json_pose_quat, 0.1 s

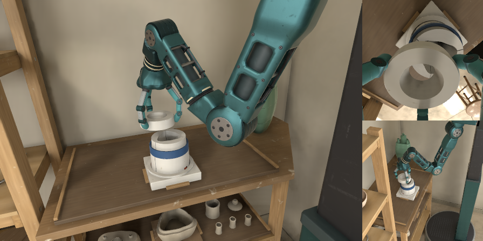R 408 184 199, -3 2 -100, -98 -18 2, 94, tips 0 -57 153, 47 27 152, -48 28 153. Base. Camera -229 316 449, 88 -28 -38, -33 -94 -5
{"arm": {"position": [0.408, 0.184, 0.199], "rotation": [0.002, 0.767, -0.642, -0.016], "gripper": 0.094, "thumb": [0.000, -0.057, 0.153], "index": [0.047, 0.027, 0.152], "middle": [-0.048, 0.028, 0.153]}, "base": [0.000, 0.000, 0.000]}

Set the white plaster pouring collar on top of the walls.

{"arm": {"position": [0.395, 0.161, 0.192], "rotation": [0.002, 0.767, -0.642, -0.001], "gripper": 0.079, "thumb": [0.000, -0.032, 0.149], "index": [0.014, 0.009, 0.144], "middle": [-0.015, 0.008, 0.145]}}
